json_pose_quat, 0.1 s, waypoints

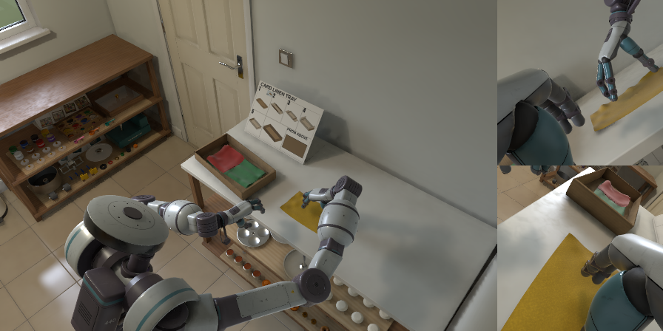R 904 -145 839, 0 0 -100, -7 100 0, 119, tips 21 -14 152, 30 130 154, 6 130 155. L 674 22 873, 55 -6 -83, -83 8 -56, 61, tips 21 -17 153, 30 -99 155, 6 -99 154. Base. Camera -57 -802 2293, 47 53 -71, 71 -70 -6
{"right": {"position": [0.904, -0.145, 0.839], "rotation": [0.000, 0.035, -0.999, 0.001], "gripper": 0.119, "thumb": [0.021, -0.014, 0.152], "index": [0.030, 0.130, 0.154], "middle": [0.006, 0.130, 0.155]}, "left": {"position": [0.674, 0.022, 0.873], "rotation": [0.194, -0.642, 0.709, -0.218], "gripper": 0.061, "thumb": [0.021, -0.017, 0.153], "index": [0.030, -0.099, 0.155], "middle": [0.006, -0.099, 0.154]}, "base": [0.000, 0.000, 0.000]}

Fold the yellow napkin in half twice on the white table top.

{"right": {"position": [0.902, -0.141, 0.824], "rotation": [0.001, 0.033, -0.999, -0.002], "middle": [0.006, 0.131, 0.155]}, "left": {"position": [0.673, 0.022, 0.873], "rotation": [0.192, -0.642, 0.710, -0.217], "gripper": 0.062, "thumb": [0.021, -0.018, 0.153], "middle": [0.005, -0.100, 0.154]}}
